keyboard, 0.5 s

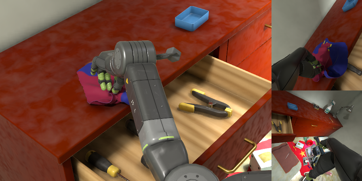R 553 470 768, 0 100 0, -4 0 100, 96, tips 15 -12 123, 21 106 124, 4 106 125, -13 107 122, -28 104 102. L -83 658 848, -20 97 15, 33 21 -92, 0, tips 14 -36 125, 22 -47 125, 3 -46 125, -12 -47 121, -28 -90 109. Camera 1466, -3 62 78, 100 5 0

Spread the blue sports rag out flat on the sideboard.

L> a31 f7 w49 k18 e2 l1
